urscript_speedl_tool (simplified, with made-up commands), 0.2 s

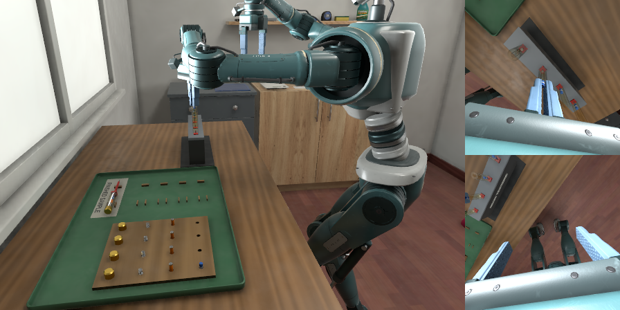R 71 111 1210, 0 100 0, 55 0 84, 110. L -127 257 1099, 0 100 0, -67 0 74, 6. Base. Camera 442, 0 38 93, 100 0 0

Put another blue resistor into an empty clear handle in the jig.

right: speedl(in_tool([0.000, 0.000, 0.000, 0.00, 0.00, 0.00]), a=5)
right: rq_move(0)
left: speedl(in_tool([-0.001, 0.005, 0.000, 0.00, 0.00, 0.00]), a=5)
left: rq_move(255)
set_base([0.000, 0.000, 0.00])
